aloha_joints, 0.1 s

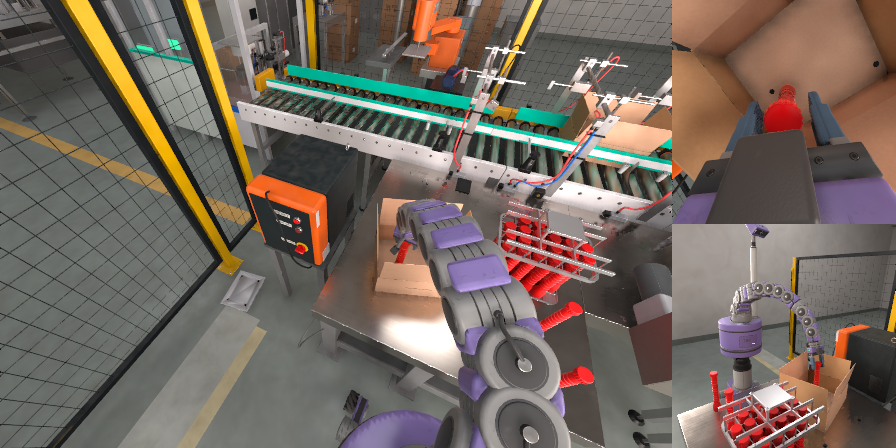R joints 2 23 -20 14 1 12 37, 691 227 838, 34 -1 -94, -1 -100 1, 60. Torso joints 105. Base. Camera 42 181 1649, 56 31 -77, 49 -87 0
[0.037, 0.402, -0.341, 0.244, 0.023, 0.201, 0.640, 0.63, 0.105, 0.000, 0.000, 0.000]

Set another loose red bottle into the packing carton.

[0.032, 0.392, -0.339, 0.248, 0.053, 0.203, 0.616, 0.63, 0.105, 0.000, 0.000, 0.000]
